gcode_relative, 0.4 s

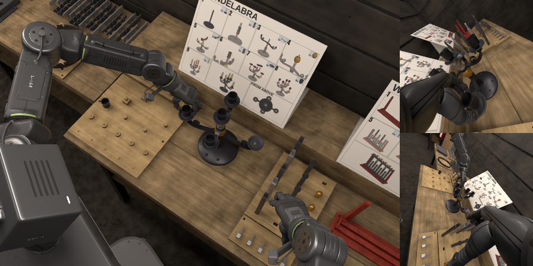R 471 -225 325, 0 0 -100, 44 90 0, 81, tips 13 -10 103, 18 89 104, 3 89 105, -11 90 102, -24 88 86. L 529 234 153, -1 3 -100, -62 79 3, 36, tips 14 -15 105, 20 -64 106, 5 -63 105, -8 -35 49, -19 -34 45. Base. Camera 188 -290 1190, 28 37 -89, 80 -59 1

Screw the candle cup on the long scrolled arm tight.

T1 G91 G1 X0.2 Y-0.4 Z-0.1
T2 G91 G1 X0.5 Y-0.8 Z0.5 A-0.4 B0.0 C40.2 S36.6
T2 M100 (index) 0.1 1.8 0.1
T2 M100 (ring) 0.1 1.5 1.8
T2 M100 (little) 0.9 0.9 2.7
